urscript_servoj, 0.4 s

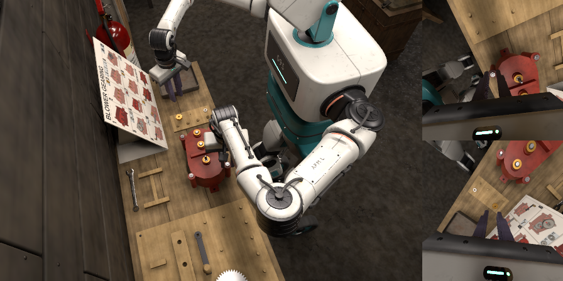R joints 94 47 -92 106 -87 91 118, 445 -205 964, 0 0 -100, 85 52 0, 24. L joints 99 33 -105 123 91 -77 167, 340 100 915, 0 0 -100, 97 -22 0, 21. Torso joints 378. Base. Camera 459 559 1824, -8 -52 -85, -96 27 -7
servoj([1.6480, 0.8156, -1.6036, 1.8562, -1.5102, 1.5800, 2.0586]) # right
rq_move(207) # right
servoj([1.7284, 0.5696, -1.8355, 2.1544, 1.5838, -1.3502, 2.9117]) # left
rq_move(213) # left
set_torso([0.378])
set_base([0.000, 0.000, 0.0000])

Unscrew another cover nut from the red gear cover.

servoj([1.6465, 0.8158, -1.6046, 1.8564, -1.5118, 1.5782, 2.0585]) # right
servoj([1.7190, 0.5706, -1.8290, 2.1533, 1.5772, -1.3556, 2.3710]) # left
set_torso([0.379])
set_base([0.000, 0.000, 0.0001])
